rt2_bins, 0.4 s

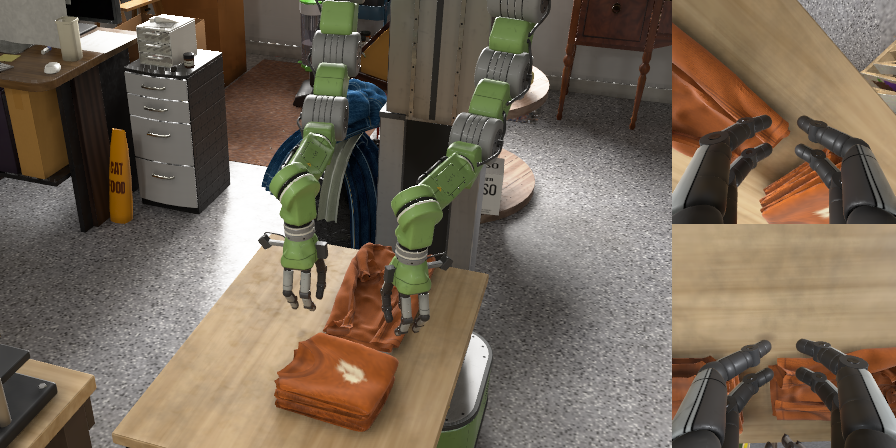R 573 -99 69, 0 9 -100, -100 0 0, 27, tips 18 -21 147, 18 21 147, -18 21 146, -18 -21 147. L 579 103 66, 2 -5 -100, 76 64 -2, 27, tips 19 22 147, 18 -22 147, -18 -21 147, -18 21 147. Base. Camera 1822 387 1024, -82 -28 -50, -33 94 1

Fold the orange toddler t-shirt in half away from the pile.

0 129 137 128 128 128 128 200 128 128 128 128 128 128 128 128 128 128 128 128 128 128 128 125 124 72 199 128 128 128 128 128 128 128 128 128 128 129 128 128 128 128
